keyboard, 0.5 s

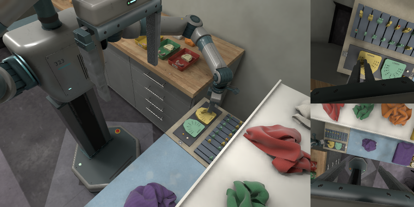R -52 264 292, 0 100 0, -65 0 -76, 128. L 316 860 659, 0 100 0, -32 0 -95, 13. Base. Camera 914, 0 77 63, 100 0 0

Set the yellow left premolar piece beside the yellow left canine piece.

L> a2 f1 w1 x5
